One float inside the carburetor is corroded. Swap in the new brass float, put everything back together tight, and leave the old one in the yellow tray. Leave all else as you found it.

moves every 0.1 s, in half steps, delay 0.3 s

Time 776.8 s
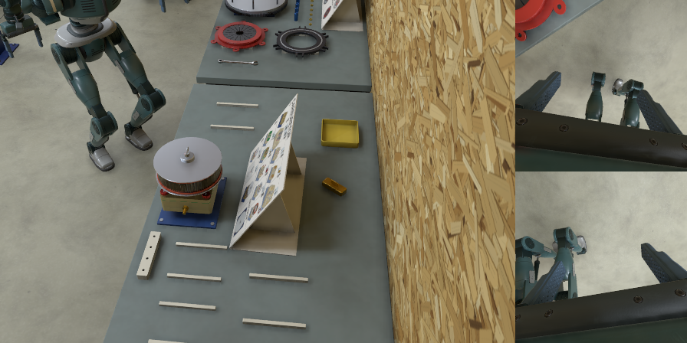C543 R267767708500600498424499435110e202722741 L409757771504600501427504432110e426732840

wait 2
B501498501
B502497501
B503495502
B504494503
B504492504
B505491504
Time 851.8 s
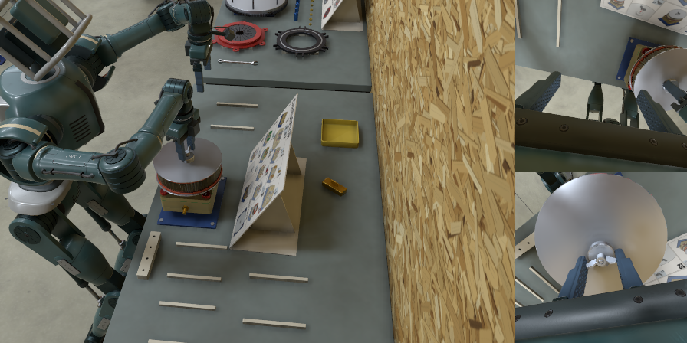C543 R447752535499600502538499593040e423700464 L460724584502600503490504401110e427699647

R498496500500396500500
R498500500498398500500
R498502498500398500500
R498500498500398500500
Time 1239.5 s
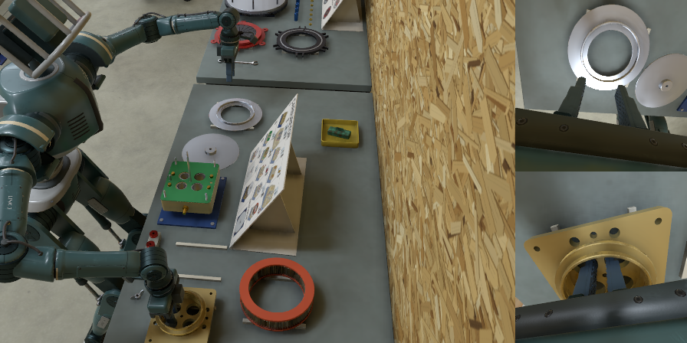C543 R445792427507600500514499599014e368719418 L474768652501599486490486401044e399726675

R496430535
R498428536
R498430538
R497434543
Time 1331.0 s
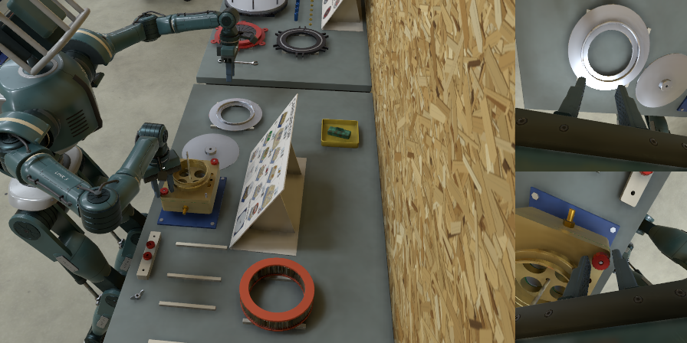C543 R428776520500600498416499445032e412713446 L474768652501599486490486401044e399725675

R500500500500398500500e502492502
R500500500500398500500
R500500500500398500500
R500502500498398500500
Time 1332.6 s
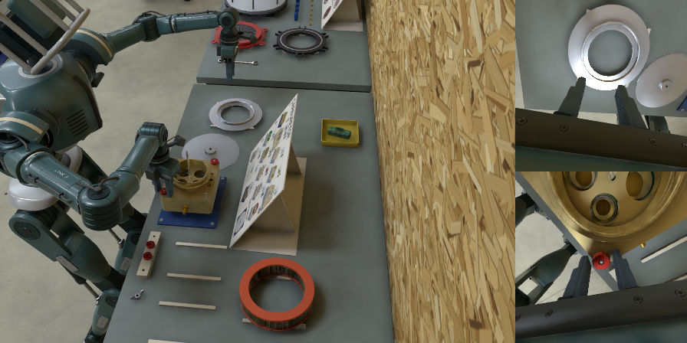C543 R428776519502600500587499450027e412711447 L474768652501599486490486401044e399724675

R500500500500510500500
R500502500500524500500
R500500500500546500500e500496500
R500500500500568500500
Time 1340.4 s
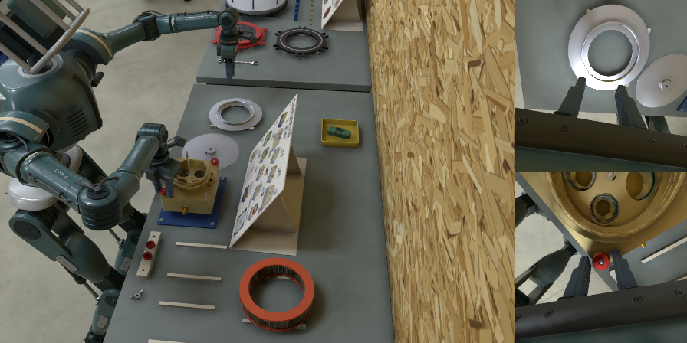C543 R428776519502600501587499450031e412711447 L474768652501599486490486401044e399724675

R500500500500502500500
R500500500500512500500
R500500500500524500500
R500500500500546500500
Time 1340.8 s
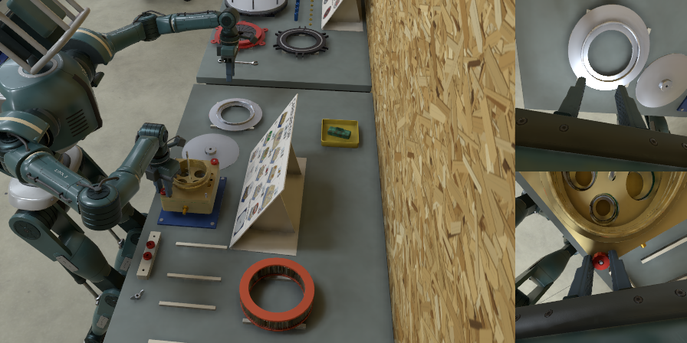C543 R428776519502600501587499450023e412711447 L474768652501599486490486401044e399724675

R500500500500568500500e500496502
R500500500500586500500 Le502504500
R500500500500598500500e500500502
R500500500500602500500
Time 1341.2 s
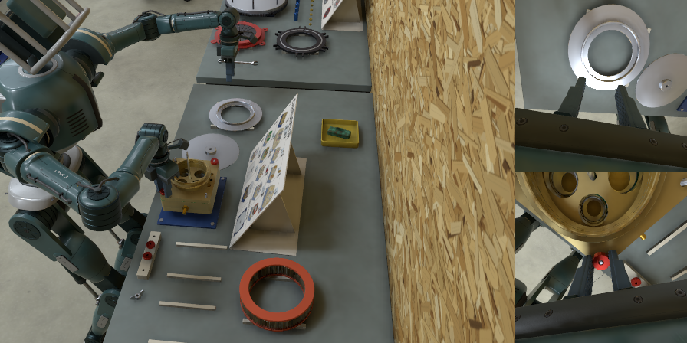C543 R428776519502600500570499428023e412712447 L474768652501599486490486401044e399724675

R498500500500602500500
R498500500500602500500
R498500500500602500500
R498500500500602500500
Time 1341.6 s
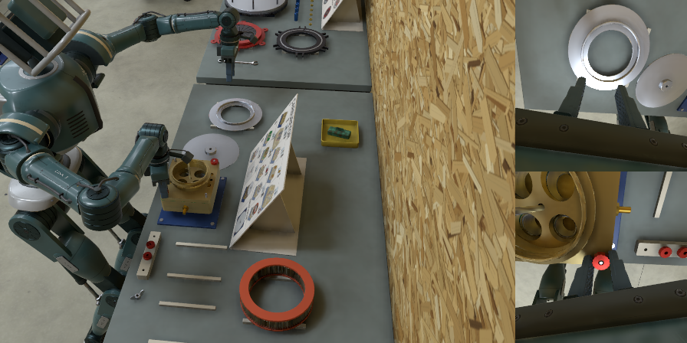C543 R428776519501600499503499400023e412711447 L474768652501599486490486401044e399725675

R500500500500602500500
R500498500500602500500e500498500
R500498500500604500500
R500498500500602500500
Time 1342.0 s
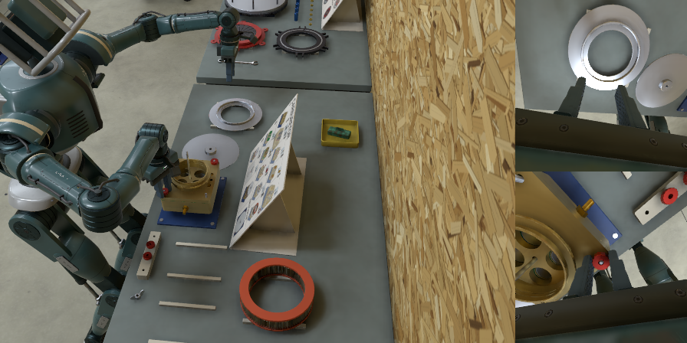C543 R428776520500600498432499427023e412713447 L474768652501599486490486401044e399725675

R500498500500602500500
R500498500500602500500
R500498500500602500500
R500500500500604500500e500498498
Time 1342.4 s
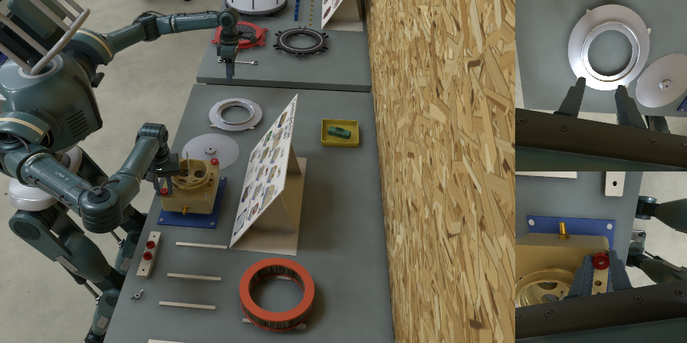C543 R429776520499600499400499497023e412713447 L474768652501599486490486401044e399724675

R500498500500604500500
R500498500500602500500
R500498500500602500500
R500498500500602500500
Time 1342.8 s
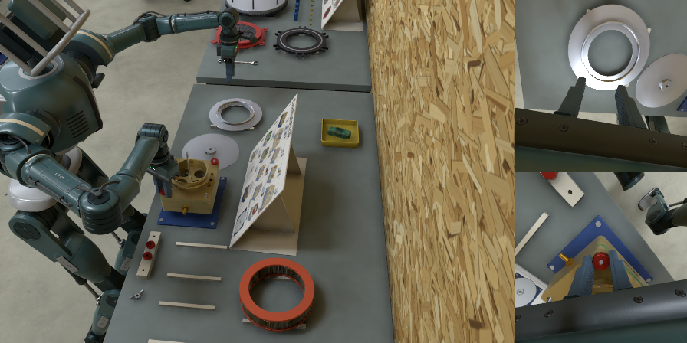C543 R429776520498600500427499569023e412714446 L474768652501599486490486401044e399725675

R500498500500602500500
R500498500500602500500
R500498500500602500500
R500498500500604500500
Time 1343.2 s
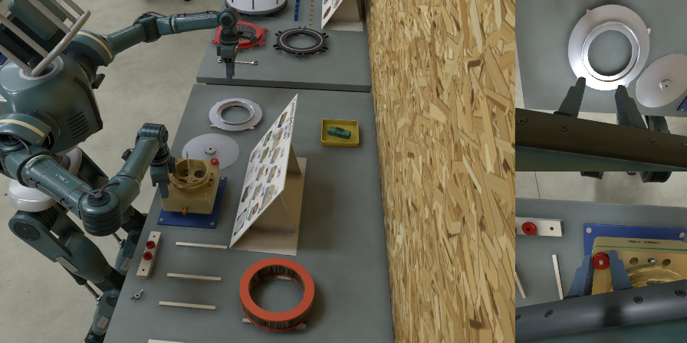C543 R430776519499600501497499600023e411715446 L474768652501599486490486401044e399725675

R500498500500602500500
R500498500500592500500e500498502
R500498500500578500500
R500498500500556500500
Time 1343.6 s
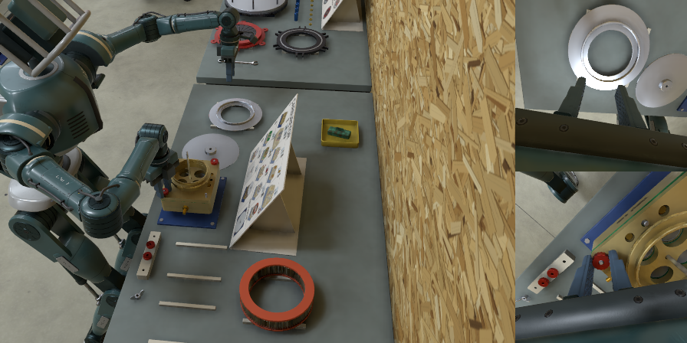C543 R429776519500600502568499573023e411717446 L474768652501599486490486401044e399725675

R500498500500534500515
R500498500500516500509
hold
hold
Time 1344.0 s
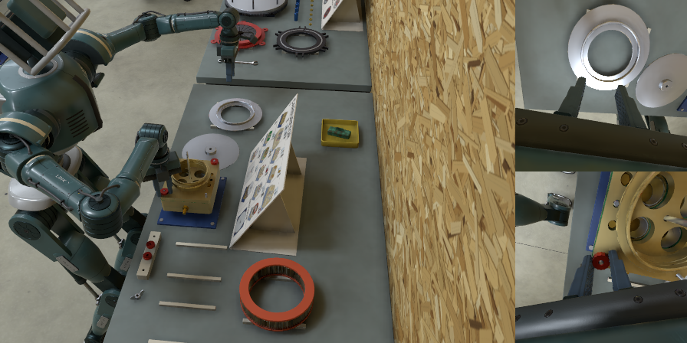C543 R429776519501600502595499530023e411718446 L474768652501599486490486401044e399724675

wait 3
R500500500500498500500
R500502500500490500500
R500502500500476500500
R500500500500452500500
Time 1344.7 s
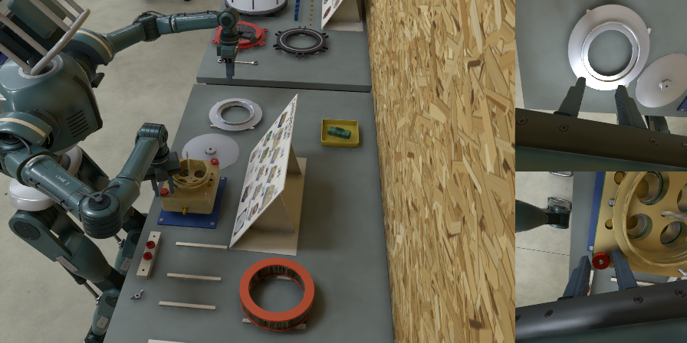C543 R429776518501600502597499526032e411718446 L474768652501599486490486401044e399724675

R500500500500432500500
R500500500500414500500
R500500500500402500500e502488502
R500500500500398500500
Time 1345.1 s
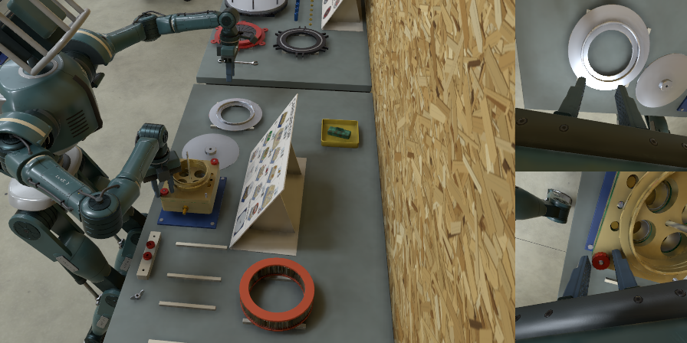C543 R429776519501600502589499545032e411718446 L474768652501599486490486401044e399724675

R500498500500398500500
R500498500500398500500
R500500500500398500500
R500500500500398500500e500490500
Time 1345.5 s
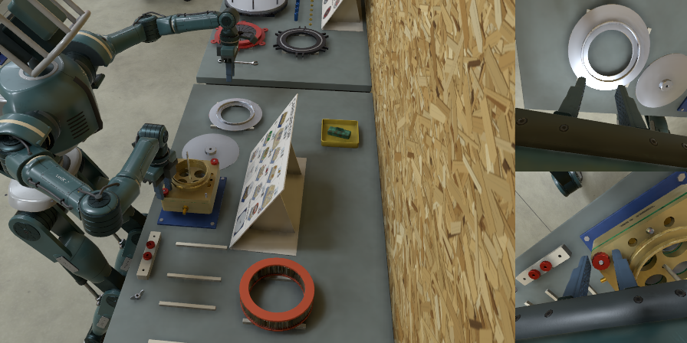C543 R430776519499600502529499596032e411716446 L474768652501599486490486401044e399725675

R500500500500398500500
R500502500500398500500
R500502500500398500500
R500498500502398500500
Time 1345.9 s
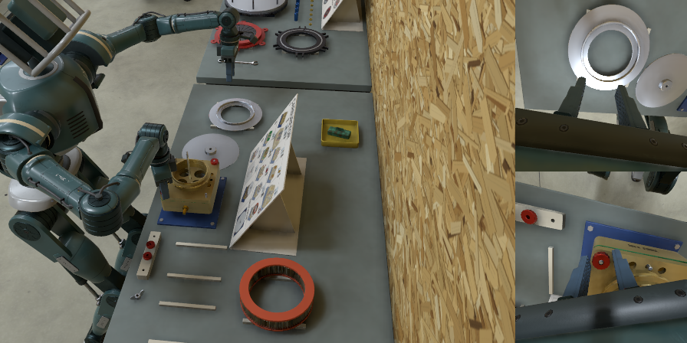C543 R430776520498600500462499593032e412715446 L474768652501599486490486401044e399724675

R498498500502398500500
R500500500500398500500e502490500
R502500500500398500500
R500500500500396500500
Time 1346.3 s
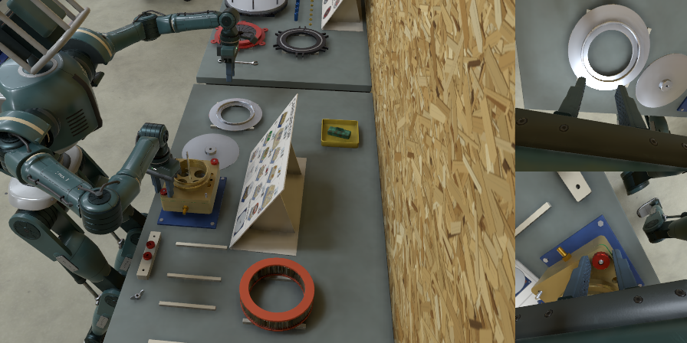C543 R429776520498600499408498539032e412714446 L474768652501599486490486401044e399724675

R500500500500396500500
R500502500500398500500
R500500500500398500500e500490502
R500500500500398500500
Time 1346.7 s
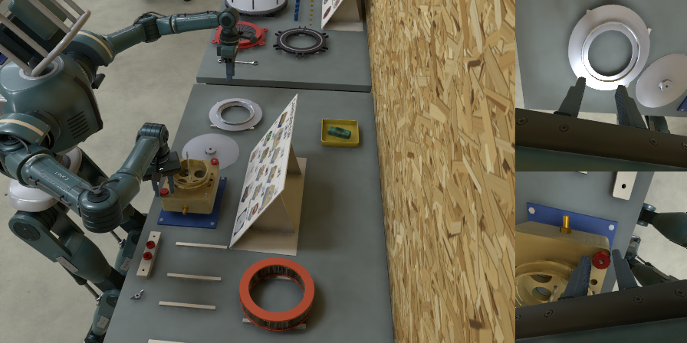C543 R428776520499600499408499462032e412713446 L474768653501599486490486401044e399725675

R500500500500398500500
R500500500500398500500
R500500500500398500500
R500500500500398500500e502492502
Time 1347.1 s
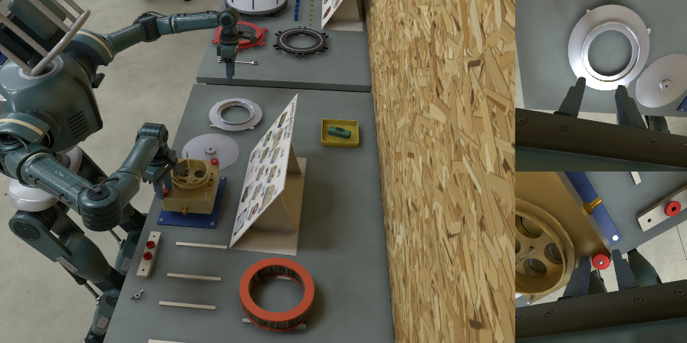C543 R428776520501600498462499408032e412712447 L474768652501599486490486401044e399725675

R500500500500400500500
R500500500500408500500
R500502500500422500500
R500500500500444500500
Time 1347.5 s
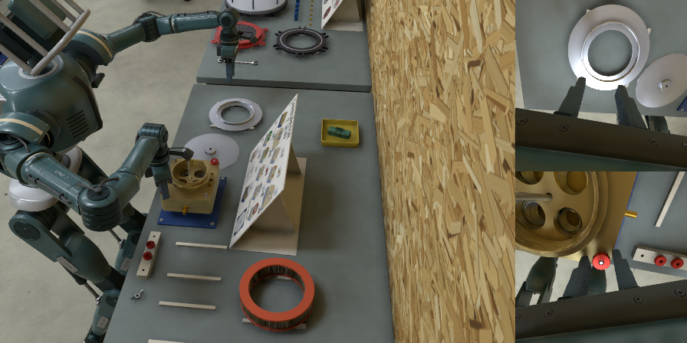C543 R428776519501600499538499408032e412711447 L474768652501599486490486401044e399724675

R500498500500466500500
R500498500500484500500
R500500500
hold
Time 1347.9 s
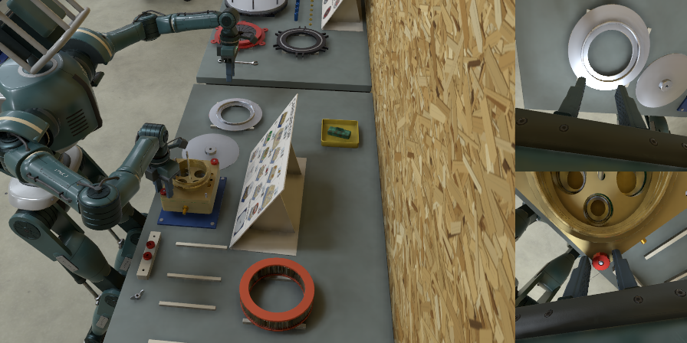C543 R428776519502600500583499444032e412711447 L474768652501599486490486401044e399724675

R500500500500502500468
hold
R500500500500500500500
hold
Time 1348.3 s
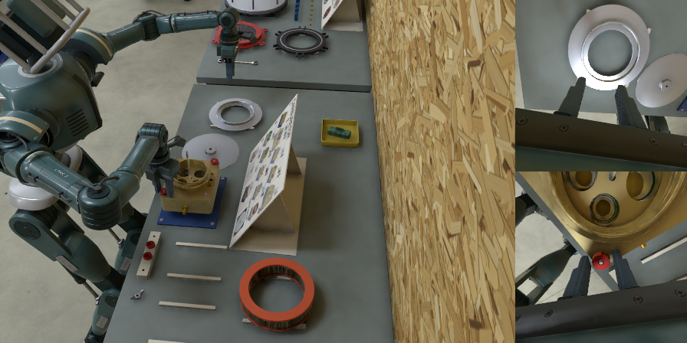C543 R428776519502600500587499450032e412711447 L474768652501599486490486401044e399724675

hold
hold
R500500500500510500500
R500500500500526500500
R500500500500548500500
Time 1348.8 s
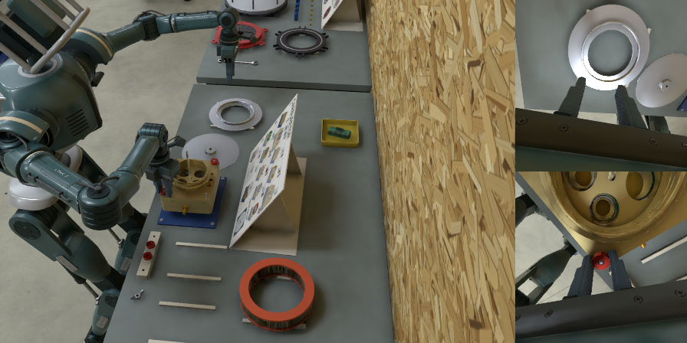C543 R428776519502600500587499450023e412711447 L474768652501599486490486401044e399724675

R500500500500568500500
R500500500500584500500e500498500
R500500500500596500500 Le502506498
R500500500500602500500
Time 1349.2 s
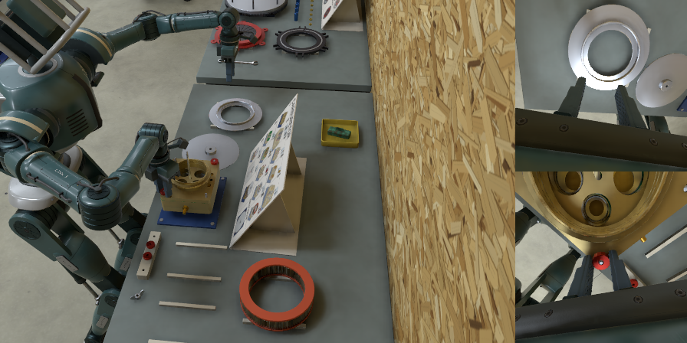C543 R428776519502600500575499433023e412711447 L474768652501599486490486401044e399724675

R498500500500602500500
R498500500500600500500
R498500500500602500500e500498500
R498500500500602500500
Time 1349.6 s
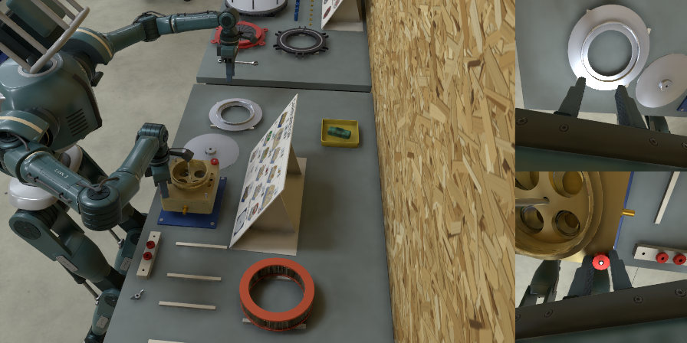C543 R428776519501600499513499401023e412712447 L474768652501599486490486401044e399725675

R500500500500602500500
R500500500500602500500
R500500500500602500500
R500500500500602500500e500500500
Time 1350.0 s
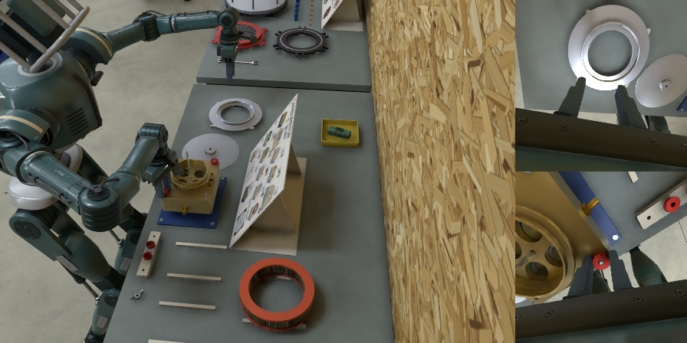C543 R428776520500600498440499420023e412712447 L474768652501599486490486401044e399724675

R500500500500602500500
R500500500500602500500
R500500500500602500500
R500500500500604500500e500500500
